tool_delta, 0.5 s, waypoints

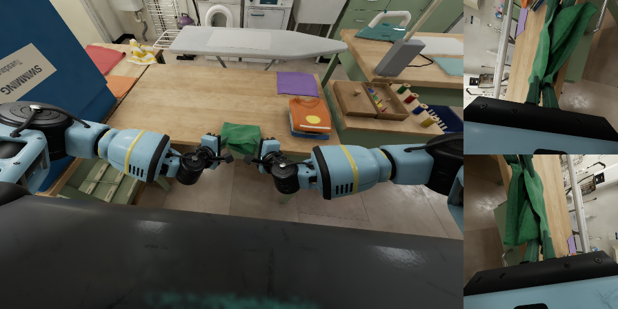R 93 470 355, -25 42 87, 5 -89 45, 8. L -27 470 365, 42 42 80, -5 89 -45, 8. Base. Head 6 57. Camera 1327, 0 84 54, 100 0 0

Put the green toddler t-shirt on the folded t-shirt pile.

R509585477563500523497 L510411474436500477498
